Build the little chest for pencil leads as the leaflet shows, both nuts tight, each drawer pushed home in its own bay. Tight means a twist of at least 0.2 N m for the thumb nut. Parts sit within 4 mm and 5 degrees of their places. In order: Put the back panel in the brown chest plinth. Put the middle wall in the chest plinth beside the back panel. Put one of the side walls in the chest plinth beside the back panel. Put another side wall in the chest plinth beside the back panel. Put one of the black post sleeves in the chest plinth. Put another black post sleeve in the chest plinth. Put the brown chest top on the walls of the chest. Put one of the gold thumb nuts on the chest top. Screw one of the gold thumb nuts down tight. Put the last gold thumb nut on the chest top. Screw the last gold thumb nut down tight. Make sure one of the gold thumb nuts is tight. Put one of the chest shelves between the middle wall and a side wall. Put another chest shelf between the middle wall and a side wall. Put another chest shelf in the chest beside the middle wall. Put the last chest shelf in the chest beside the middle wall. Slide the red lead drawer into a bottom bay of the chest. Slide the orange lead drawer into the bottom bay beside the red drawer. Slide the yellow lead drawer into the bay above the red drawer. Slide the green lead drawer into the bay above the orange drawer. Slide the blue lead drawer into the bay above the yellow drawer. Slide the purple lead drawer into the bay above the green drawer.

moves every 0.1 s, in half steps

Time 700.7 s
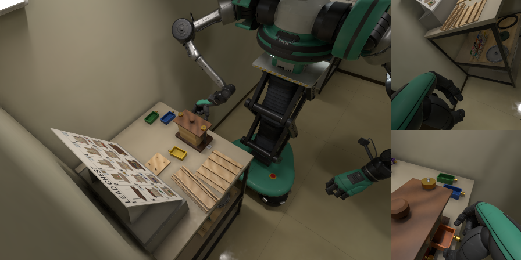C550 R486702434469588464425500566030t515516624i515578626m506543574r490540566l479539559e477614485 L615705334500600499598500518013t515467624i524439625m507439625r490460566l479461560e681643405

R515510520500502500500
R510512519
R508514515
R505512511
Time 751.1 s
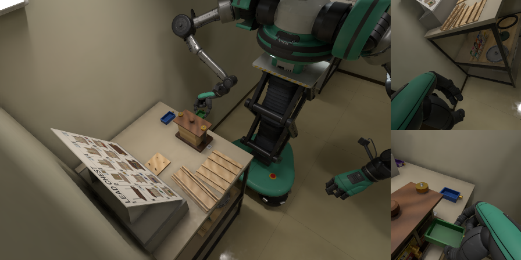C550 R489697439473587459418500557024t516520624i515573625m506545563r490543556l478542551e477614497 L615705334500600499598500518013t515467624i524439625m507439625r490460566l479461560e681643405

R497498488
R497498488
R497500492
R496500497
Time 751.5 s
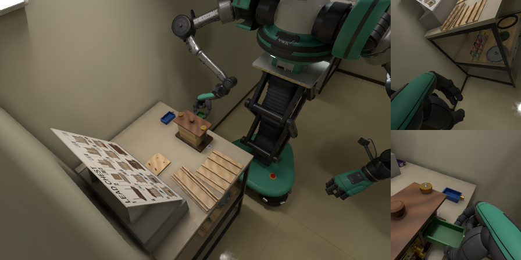C550 R489697436473588460418500557024t516520624i515573625m506545563r490543556l478542551e477614496 L615705334500600499598500518013t515467624i524439625m507439625r490460566l479461560e681643405

hold
R498498500
R498500500
R498500500
R498500500
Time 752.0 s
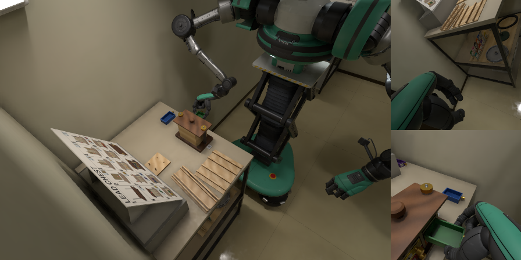C550 R488697436473588460418500557024t516520624i515573625m506545563r490543556l478542551e477614496 L615705334500600499598500518013t515467624i524439625m507439625r490460566l479461560e681643405

R498500498t501523495
R498500496500502500500
R497498494
R499498492500504500500
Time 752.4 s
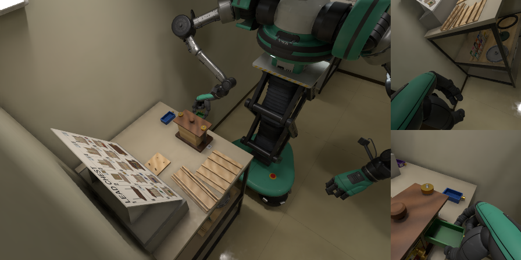C550 R487697436472588460418500557024t515520624i515573625m506545563r490543556l478542551e477614495 L615705334500600499598500518013t515467624i524439625m507439625r490460566l479461560e681643405

R499500490500506500500
R499500492500508500500
R499498490500508500500
R501500490500508500500
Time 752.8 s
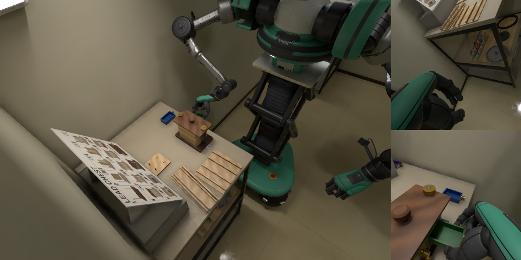C550 R487697434470588462421500562024t515520624i515573625m506545563r490543556l478542551e477615493 L615705334500600499598500518013t515467624i524439625m507439625r490460566l479461560e681643405

R499500494500506500500
R500500496500504500500
hold
hold
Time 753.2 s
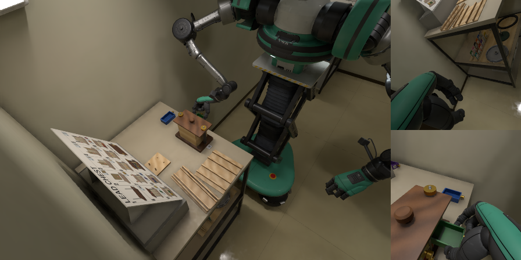C550 R487697433469588463423500564024t515520624i515573625m506545563r490543556l478542551e477616491 L615705334500600499598500518013t515467624i524439625m507439625r490460566l479461560e681643405

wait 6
R498500498
R495500495500502500500
R493500491
R491500489500502498500
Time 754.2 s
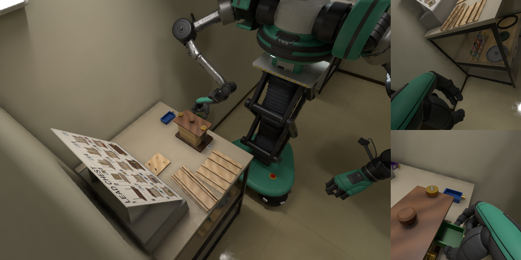C550 R486697431469588463424500565024t515520624i515573625m506545563r490543556l478542551e477616490 L615705334500600499598500518013t515467624i524439625m507439625r490460566l479461560e681643405

R489500489500502498500
R489500489500502500500
R491500489
R493500491
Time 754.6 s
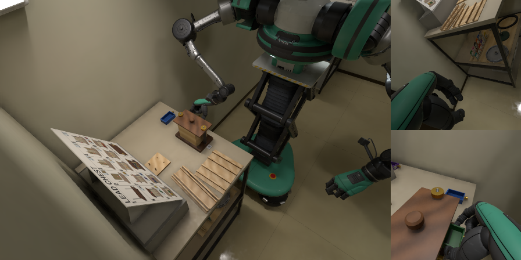C550 R483697429468588464425500566024t515520624i515573625m506545563r490543556l478542551e477616489 L615705334500600499598500518013t515467624i524439625m507439625r490460566l479461560e681643405

R495500493
hold
R498500498
hold
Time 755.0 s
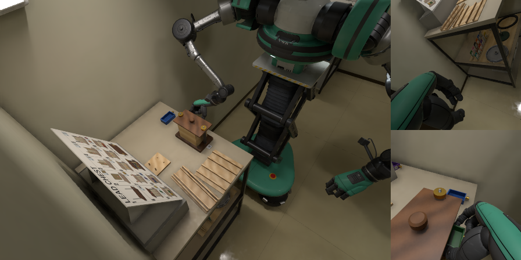C550 R483697428469588464425500566024t515520624i515573625m506545563r490543556l478542551e477616489 L615705334500600499598500518013t515467624i524439625m507439625r490460566l479461560e681643405

R500500500500502500500
R500500500
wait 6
Rt501519496i502482496
Rt501507499i501493499
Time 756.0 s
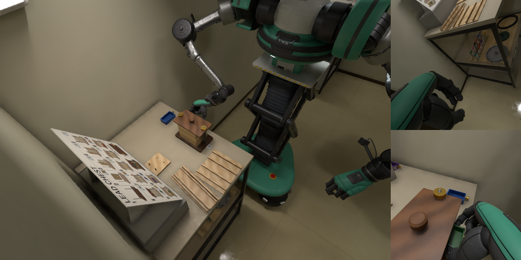C550 R483697428468588464425500567024t515520624i515573625m506545563r490543556l478542551e477616489 L615705334500600499598500518013t515467624i524439625m507439625r490460566l479461560e681643405

Rt500499500i500501500
Rt500499500i500501500
Rt500498500i500502500
Rt500498500i500502500
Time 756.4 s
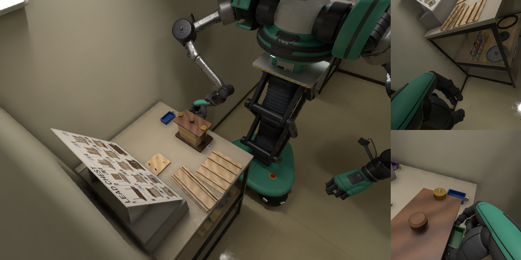C550 R483697428468588464425500567028t515517625i515576625m506545563r490543556l478542551e477616489 L615705334500600499598500518013t515467624i524439625m507439625r490460566l479461560e681643405

Rt500498500i500502500
hold
Rt500498500m500499503r500498502l500499502
hold
Rr500499502
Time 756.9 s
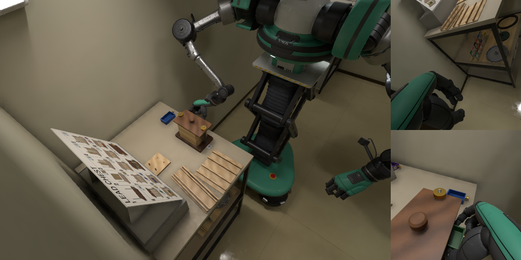C550 R483697428468588464425500567029t515516625i515577625m506544565r490541557l478541552e477616489 L615705334500600499598500518013t515467624i524439625m507439625r490460566l479461560e681643405

R502496502t500498500m500500501
R507494505
R509490509t500498500
R512488513
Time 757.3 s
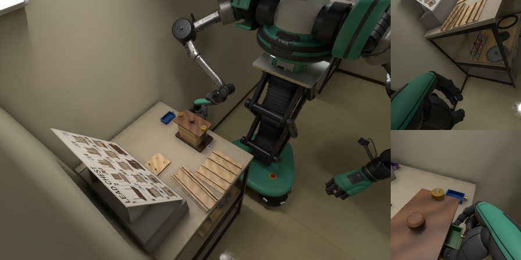C550 R484696429468588464425500567031t515515625i515577625m506544566r490542558l478541553e477616489 L615705334500600499598500518013t515467624i524439625m507439625r490460566l479461560e681643405

R514490514t500501500m500500504r500500502l500500502
R514494518m500500506l501498503
R515498520502498500500m500500506r501497504l501498504
R513502521m500500504r501498504l500500503
